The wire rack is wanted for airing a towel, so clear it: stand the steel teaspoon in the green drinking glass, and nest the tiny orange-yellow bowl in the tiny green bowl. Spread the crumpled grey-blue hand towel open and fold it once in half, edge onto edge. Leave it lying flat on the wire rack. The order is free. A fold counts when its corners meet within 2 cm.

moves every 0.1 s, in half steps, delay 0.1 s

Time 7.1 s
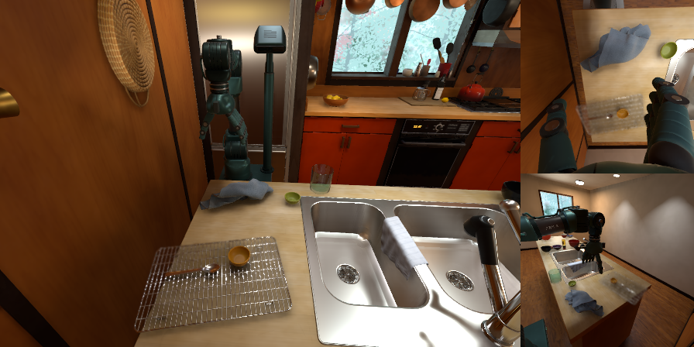C532 R467575441500600500600500494126t500424645i535574647m512574647r488574647l465574647

hold
Ri500503499l500503499
Ri500511495l500511495
Ri500517491l500517491
Ri500521487l500521487
Ri500516489l500516489
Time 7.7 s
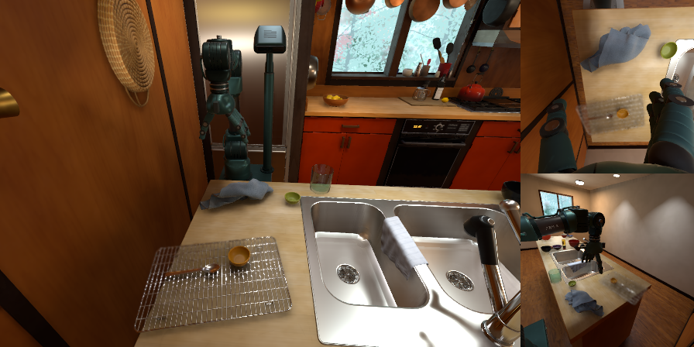C532 R467575441500600500600500494126t500424645i535589639m512574647r488574647l465589639

Ri500511492l500511492
Ri500507495l500507495
hold
Ri500502498l500502498
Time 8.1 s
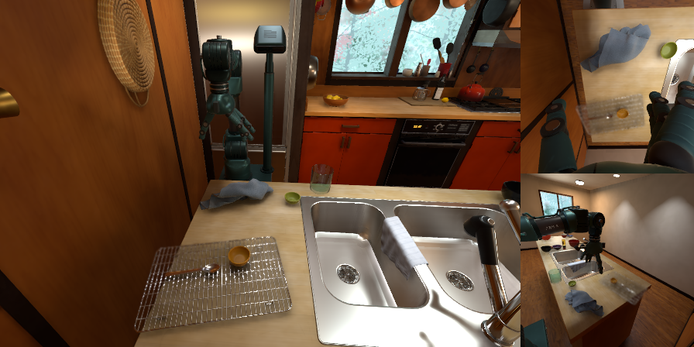C532 R467575441500600500600500494126t500424644i535602630m512574647r488574647l465602630

R499502476493512499500t500504500m500496500r500496500
R498506441484532499500t500507500m500493500r500493500
R494508416476544496500t500510500m500490500r500490500
R494504411472548494500t500510500m500490500r500490500
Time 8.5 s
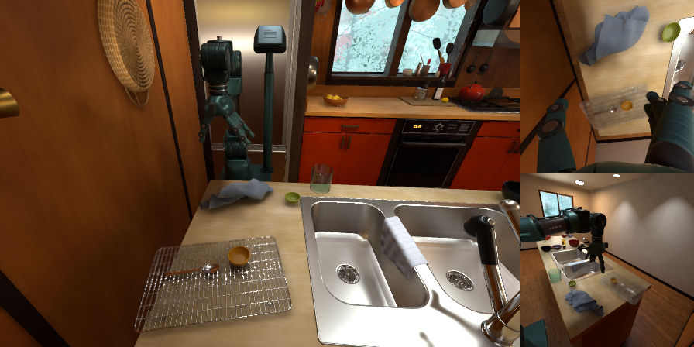C532 R466576431500600490597498475118t500430645i535598633m512566647r488566647l465598633

R492508421480556492500t500509499m500490499r500490499
R490514431490568489500t500508499m500490499r500490499
R489522441497576486500t500507500m500490500r500490500
R485524447499580485500t500507499m500489500r500489500
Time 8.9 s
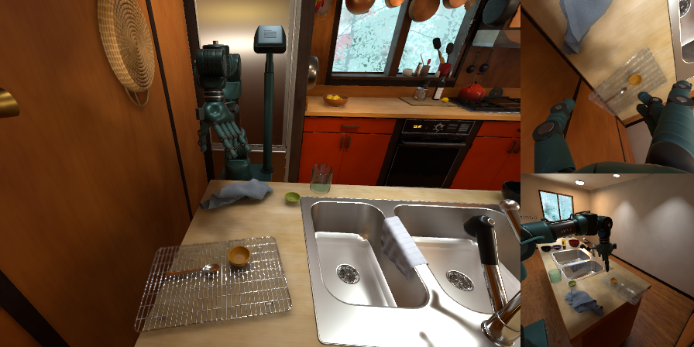C532 R464578416500598482575488435096t500439645i535598633m512554646r488554646l465598633

R485526447500580487500t500507500m500489498r500489498
R485528447500578487500t500508500m500488493r500488493
R485530447500580487500t500509500m500489489r500489489
R481530449500580487500t500510499m500489487r500489487
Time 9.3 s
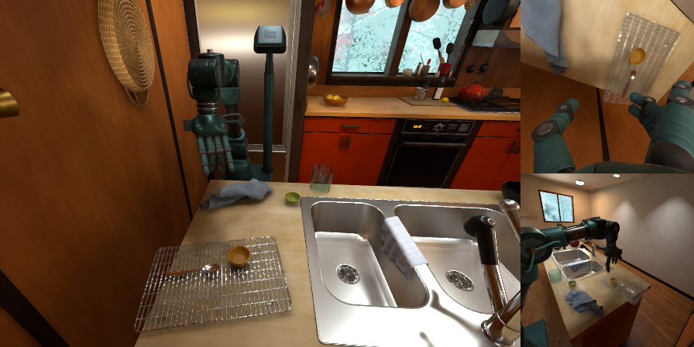C532 R461584405500598483526483405074t500446645i535598633m512538640r488538640l465598633

R484532450500580487500t500510496m500490491r500490491
R482534451500580487500t500511492m500490495r500490495
R483536453501578488500t500510489m500490498r500490498
R481536453501578488500t500510487m500494499r500494499
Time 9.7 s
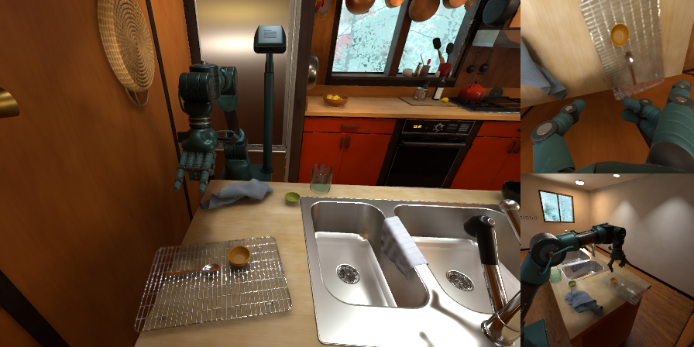C532 R457591394499599484467485407048t500459639i535598633m512526631r488526631l465598633

R481536453501578488500t500509490m500495500r500495500
R480540454500580487500t500509494
R482542455501580488500t500508498
R481542456499580489500t500507500
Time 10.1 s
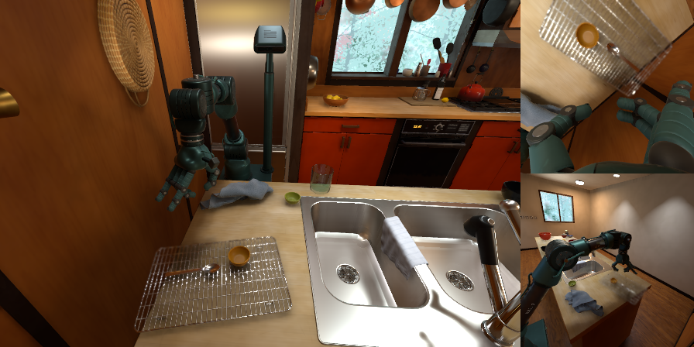C532 R453599385499599485420490440033t500470628i535598633m512521631r488521631l465598633

R481542458499578489500
R479542461499580489500t500504499i500504496m500498499r500498499l500504497
R479546461501580488500t500502500i500505496m500500499r500500499l500505496
R479548461501580488500m500500499r500500499
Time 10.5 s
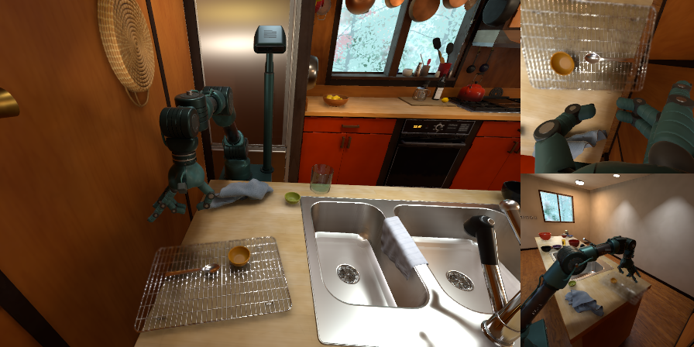C532 R449608376499599486400498493028t500474628i535598633m512520630r488520630l465600631

R477548462499580489500t500502500m500501500r500501500
R480548463500582491500i500503497
R479550466500580491500
R479554466500580491500
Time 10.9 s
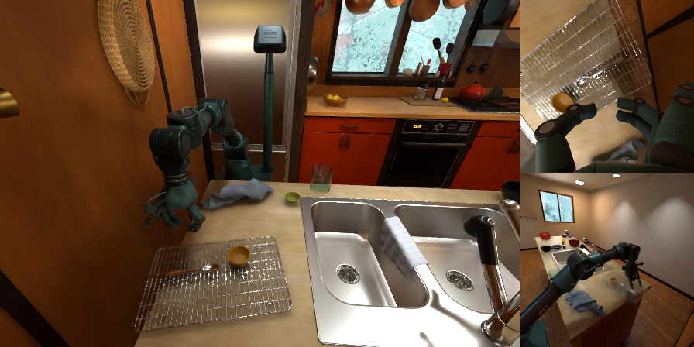C532 R445619369499599488413505549027t500476628i535601631m512521630r488521630l465602630

R476552469500580491500t500501500i500503497
R478552473502580490500
R480548478503572492500
R485542483502560495500
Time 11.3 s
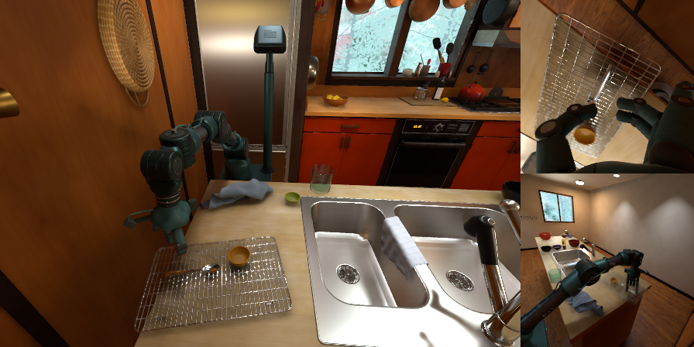C532 R440629363499599490453508588027t500476629i535600631m512521630r488521630l465602630

R487534487502550495500
R487532487502548495500
R489526492501536497500
hold
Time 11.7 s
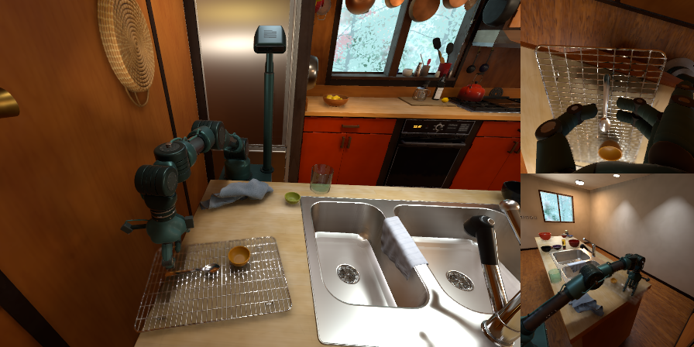C532 R437636361499600492485508599026t500476629i535600631m512521630r488521630l465602630

hold
R499502498500500500500
R499512498502500499500
R497528499
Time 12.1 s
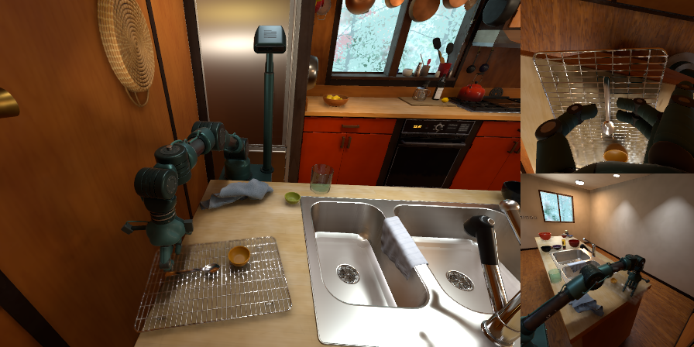C532 R437637360499600492487508599026t500476629i535600631m512521630r488521630l465602630

R496544497504502498500
R496554496504502500500
R496550497504502500500
R499534498
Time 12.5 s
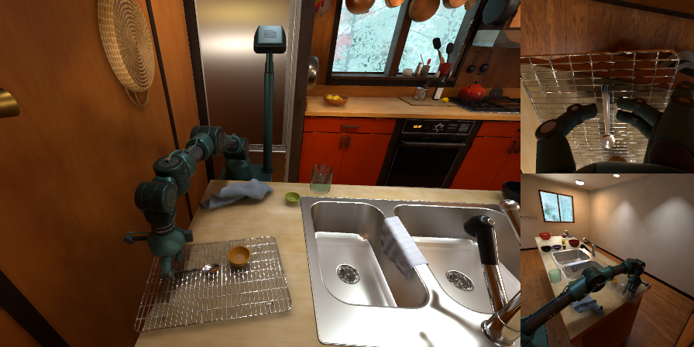C532 R437647360499600495488505599026t500476629i535600631m512521630r488521630l465602630

R498524501
R500516500
Ri500502498
Ri500502498l500499501
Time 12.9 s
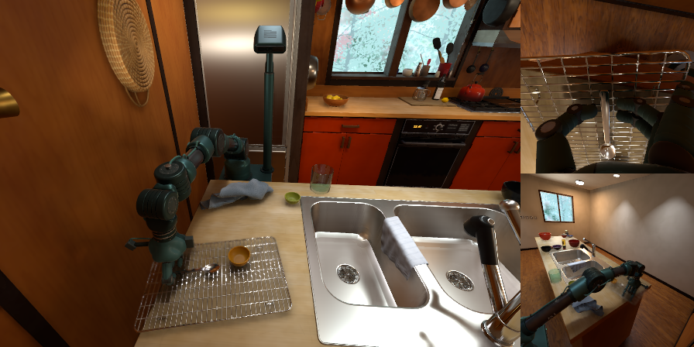C532 R436650360499600495488504599026t500476629i535601631m512521630r488521630l465602630

Ri500502498
Ri500503497
Rt500502500m500499500r500499500l500501499
Rt500505500i500502498m500495500r500495500
hold
Rt500505499m500495500r500495500
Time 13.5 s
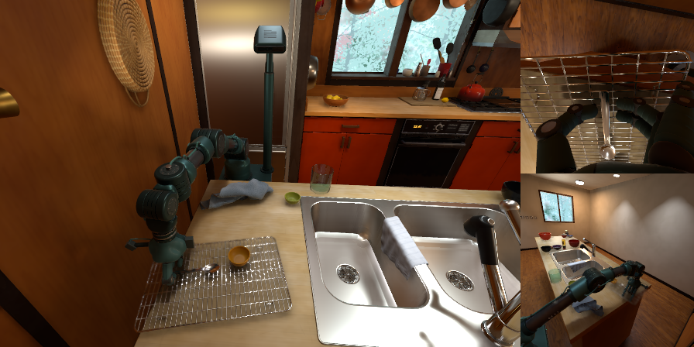C532 R436650360499600496488504599022t500478629i535601631m512518630r488518630l465602630

Rt500504500m500495500r500495500
Rm500495500r500495500
Rt500503500m500495500r500495500
Rt500504499m500495500r500495500
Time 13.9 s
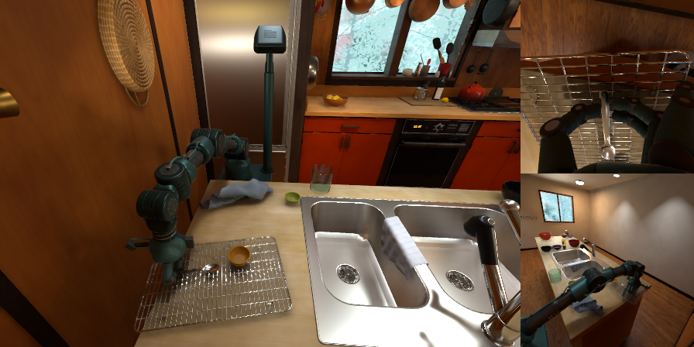C532 R436650360499600496488504599013t500482629i535601631m512513630r488513630l465602630

Rt500505499m500495500r500495500
Rm500495500r500495500
Rt500505500m500495500r500495500
Rt500501499m500500499r500500499
